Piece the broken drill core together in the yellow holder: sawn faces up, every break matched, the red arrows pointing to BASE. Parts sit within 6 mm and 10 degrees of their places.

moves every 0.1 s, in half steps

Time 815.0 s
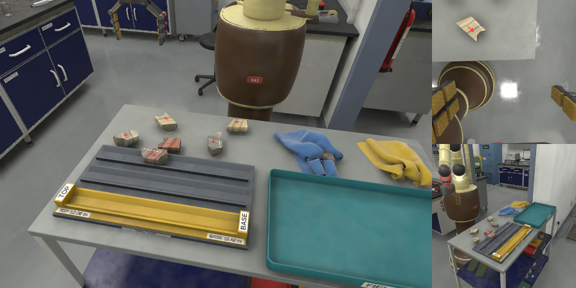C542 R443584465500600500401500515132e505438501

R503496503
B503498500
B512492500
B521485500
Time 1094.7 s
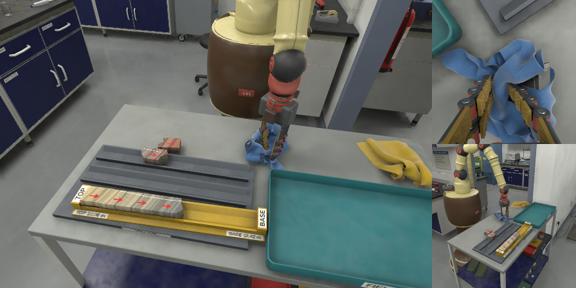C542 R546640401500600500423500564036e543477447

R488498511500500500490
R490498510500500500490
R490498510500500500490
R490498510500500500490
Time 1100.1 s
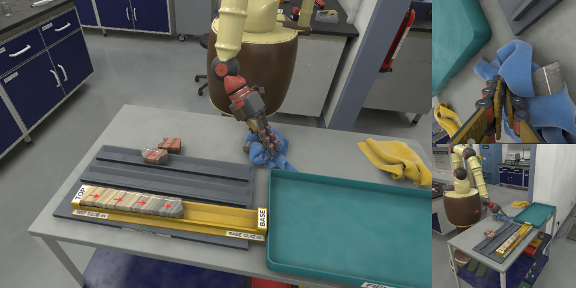C542 R547639400554572456445569546004e524494472

R500498503497500497500
hold
hold
R503498500497500495500
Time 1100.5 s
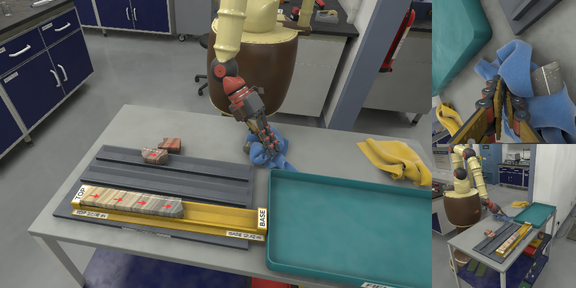C542 R547639400554571455445570545004e523495472

R504498498494500492500
R505498497492500491500
R504498498492500491500
R503498500
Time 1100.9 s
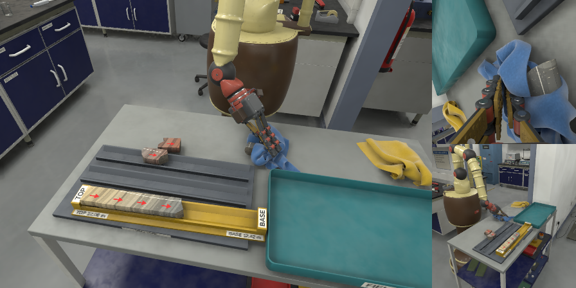C542 R548639399558566452450575542004e522497470

hold
hold
R503498500497500495500
R505498497494500492500
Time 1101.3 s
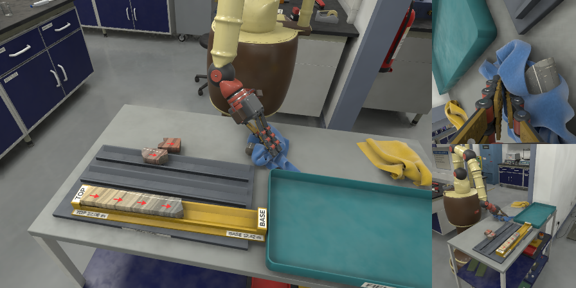C542 R548639399559564451451577541004e521498469

R504498495494500492500
R504498498494500492500
R503498500
hold
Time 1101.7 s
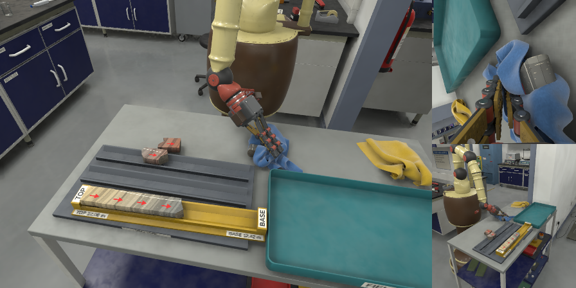C542 R549639398562559449455580538004e520500468

hold
hold
R503496500497500497500
R504498498495500493500
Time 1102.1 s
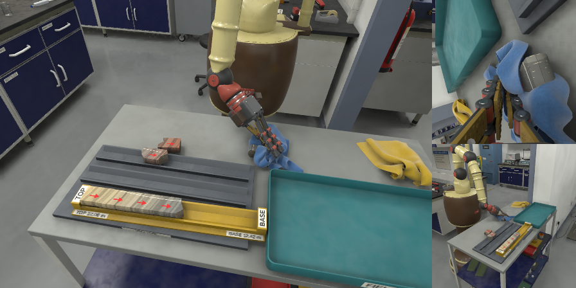C542 R549639398562558448455581538004e520501468

R505498497495500493500
R504498495495500493500
hold
hold
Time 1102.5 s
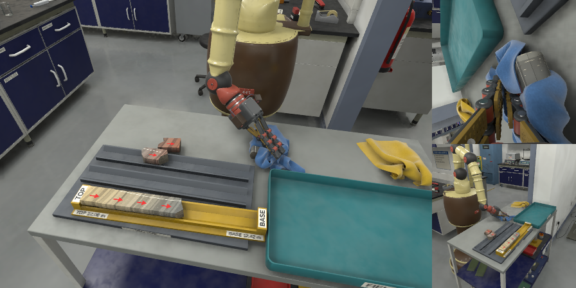C542 R550639397564555447458583536004e519503466

hold
R503498500497500497500e494508485
R507498498494500495500
R507498498495500493500
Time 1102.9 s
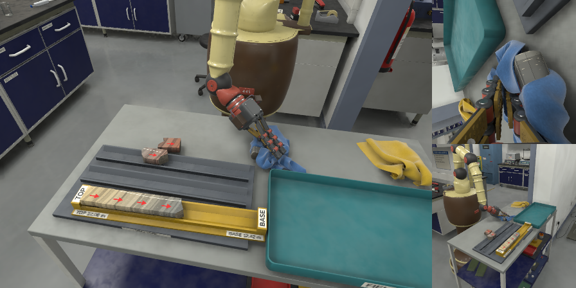C542 R551639396565553446460585534004e518504465

R507498498495500493500
hold
hold
hold
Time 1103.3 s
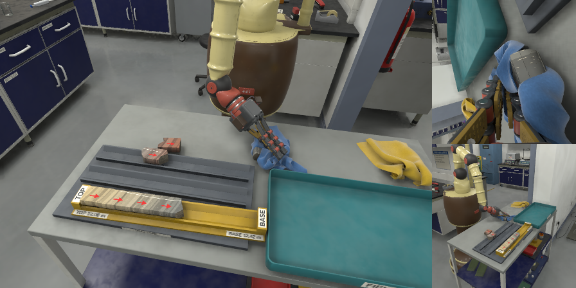C542 R552639396566551445462586533004e518505464

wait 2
R500498500500500500500
R500494500503500505500
R502490501507500511500
R502486501514498517500
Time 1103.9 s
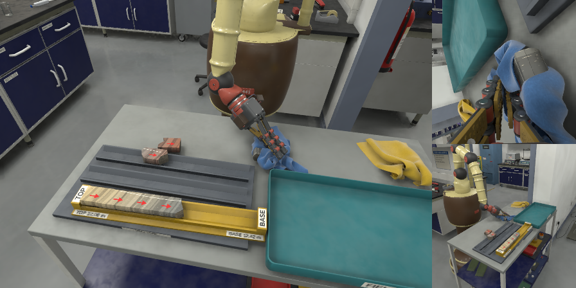C542 R552639396564556447457583536004e519502465

R503484503519498524500
R503480500524500527500
R504478501526500529500
R503476500524500530500
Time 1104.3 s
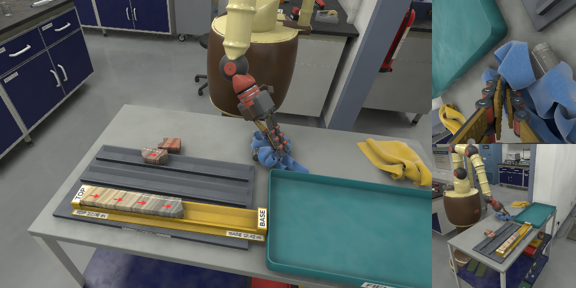C542 R552635396551575458442566549004e526489466

R502478501524498530500
R500478503526498529500
R499480502526500529500
R500480500524500530500
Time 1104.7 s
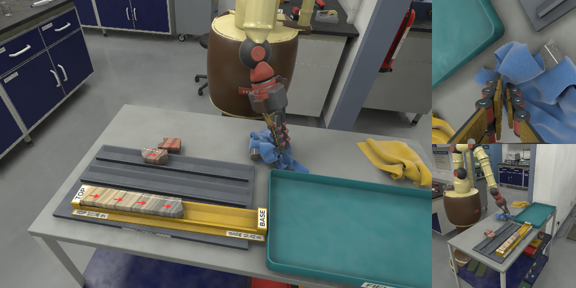C542 R553632396533590473431543558004e533476462

R502480501524500530500
R502480501523500526500
R502484501521500522500
R502486501518500520500
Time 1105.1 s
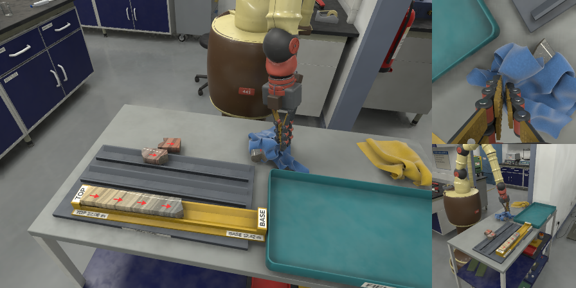C542 R553628396516598487425521563004e540465448

R502486501518498520500
R500486503516498518500
R499488504513500519500
R499490504512500517500
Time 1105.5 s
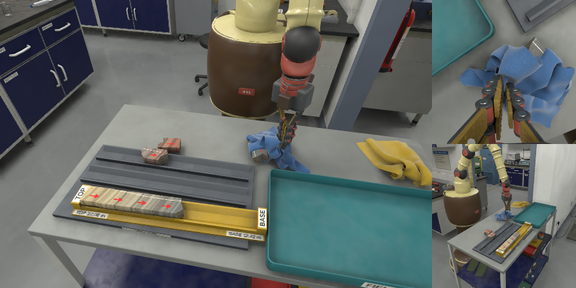C542 R554626396504600497423505564004e546461441

R497490503508500512500
hold
R497496500
hold
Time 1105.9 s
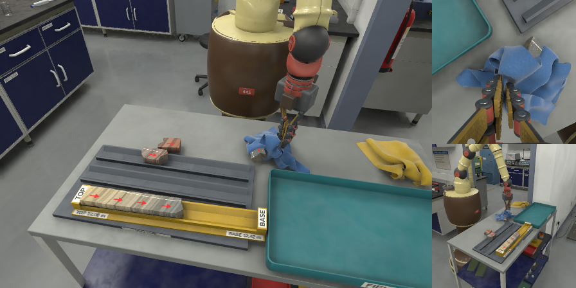C542 R553625396500600500423500564004e548461441

hold
hold
R499496502502500501500
hold
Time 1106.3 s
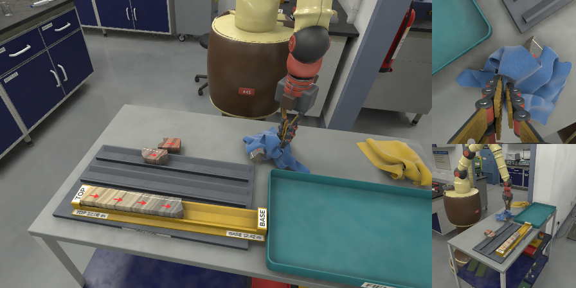C542 R553625396500600500423500564004e548461441

hold
R499498504
R499496504
R501484506
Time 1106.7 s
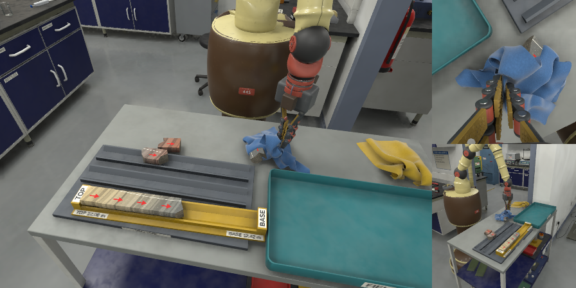C542 R553625396500600501423499564004e548461441

R505472507
R506466508
R505464507
R505466507
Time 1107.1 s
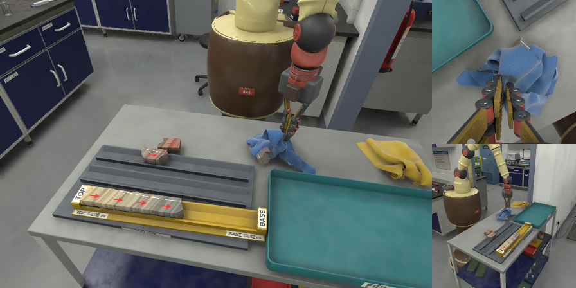C542 R555620397500600500423500564004e549457445

R505466507
R504466508
R503468505
R502478504
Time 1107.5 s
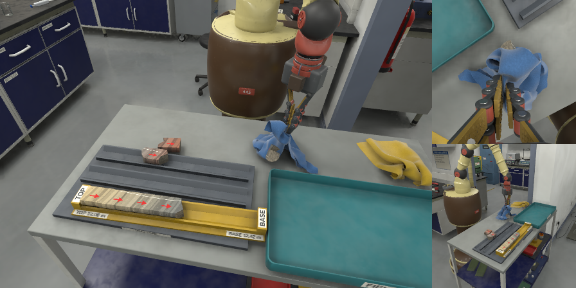C542 R556613398500600500423500564004e549453450

hold
hold
hold
hold
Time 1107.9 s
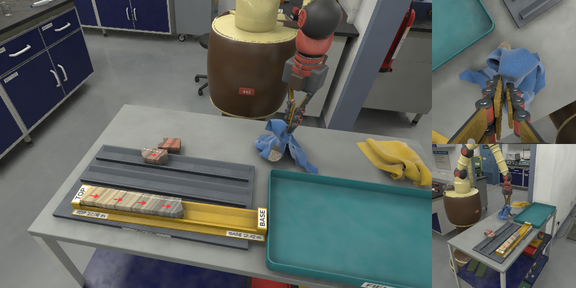C542 R556613398500600501423499564004e549452450

hold
R499504507500496500500
R501516511500490500500
R503528515500486500500
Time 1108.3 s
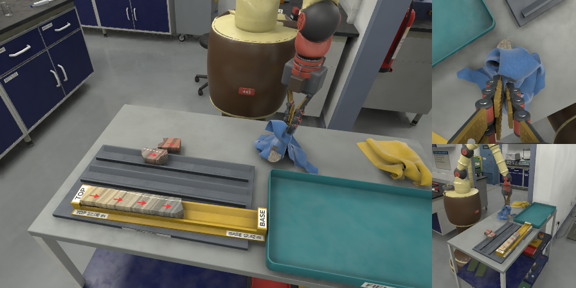C542 R556614399500600501421499561004e549453449

R503534518500482500500
R501536521498482499500
R499534520498482499500
R499534520500482500500
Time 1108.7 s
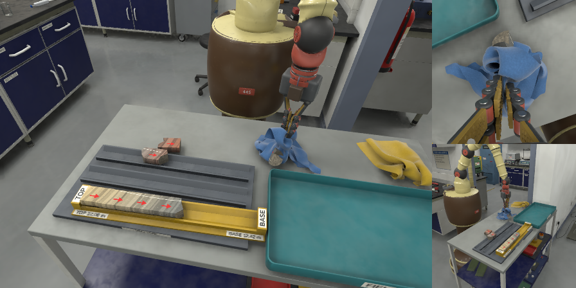C542 R557622402500600500414500551004e550457445

R499536523500480500500
R504534524499478502500
R507530524499478502500
R511528527500478500500
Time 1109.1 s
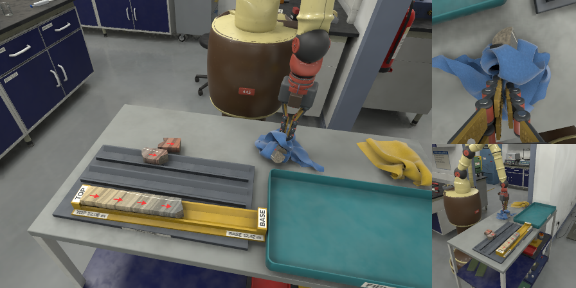C542 R558631407499600500407499536004e552462441

R512528530501476498500
R511526527500476500500
R508524525500478500500
R506520521500482500500
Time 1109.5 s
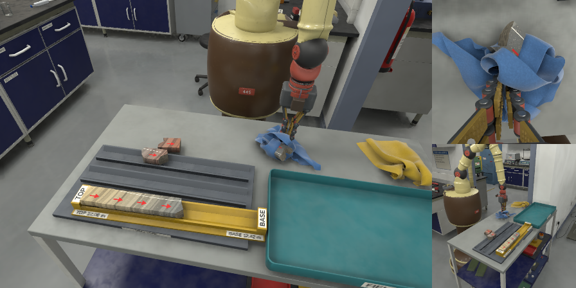C542 R560636412499600500402499522004e555466439

R505514517500488497500
R501506511501494498500
R498500506500498500500
hold
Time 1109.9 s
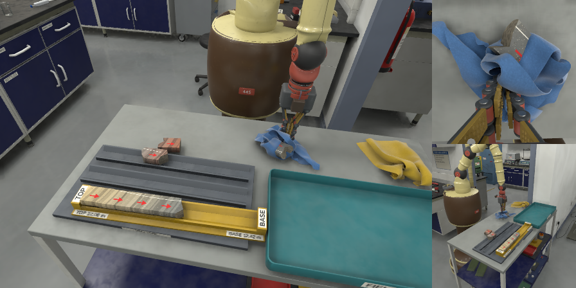C542 R561638414500600500401500516004e556467438

R500498503
R500500503500500500526
hold
R497498503
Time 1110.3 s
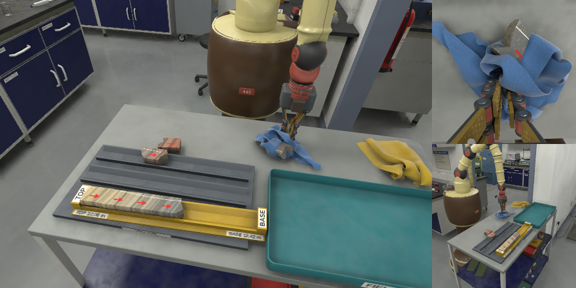C542 R561638414500600500401500516008e556467438

hold
hold
hold
hold
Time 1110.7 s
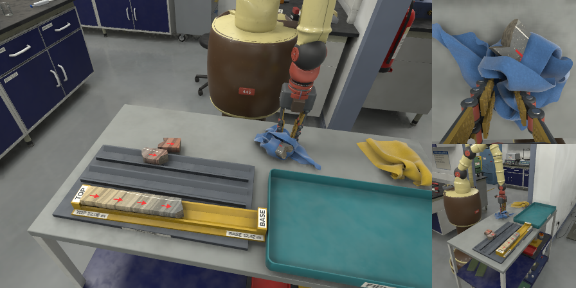C542 R561638414500600500401500516030e556467438

hold
R499494502500500500540
R500480500500500500540
R501462498500500500540
R500444497500498500540
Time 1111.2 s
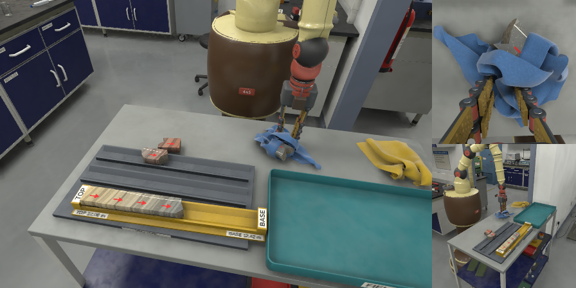C542 R562635413499600500401499516036e556464440

R498438493500496500539
R495446475500486500500
R490462456501476498500
R489474437501468498500
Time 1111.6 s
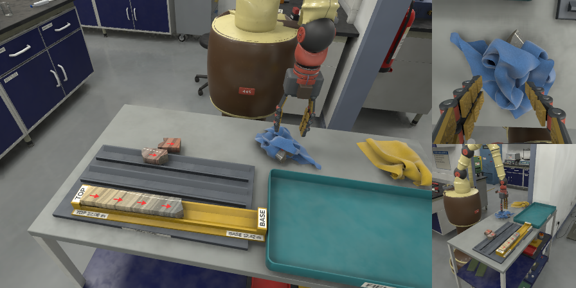C542 R561624408500600500400500506070e553458446

R490480433500464500500
R491482436499464502500
R490482443499466502500
R490486456500474500500
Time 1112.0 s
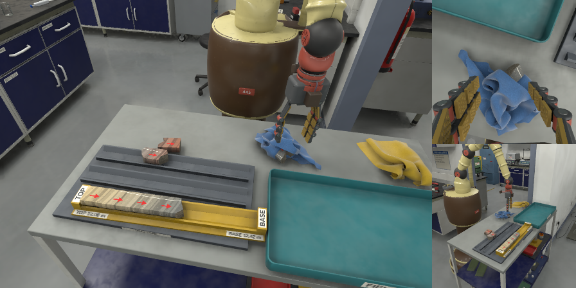C542 R559621395499600501402500480075e551459443

R491490470498482499500
R493494486
R497494497
hold
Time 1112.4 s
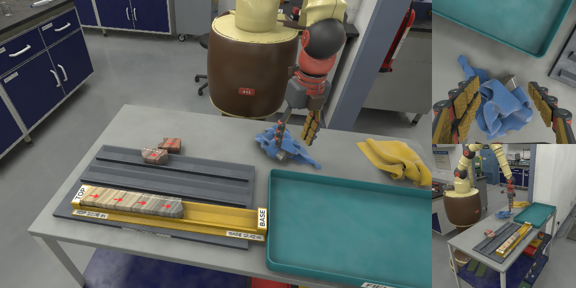C542 R558620390500600500404500473075e550460442

hold
R509510492500498500489
R521526481500496500500
R525538476500494500500
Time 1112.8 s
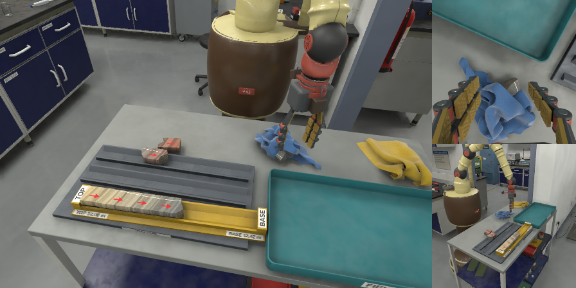C542 R560623388500600500404500471075e552462440

R522542479
R513542490
R503542500
R496540505500498500500
